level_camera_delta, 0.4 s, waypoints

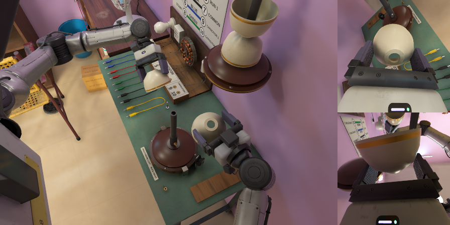R 110 552 331, -52 12 85, -83 16 -53, 89. L -67 641 612, 26 55 -79, -83 55 11, 90. Base. Camera 866, -1 83 56, 100 2 0

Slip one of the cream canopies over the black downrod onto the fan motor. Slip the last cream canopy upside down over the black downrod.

R435456530483479503490 L460414492475494481490 B500500500
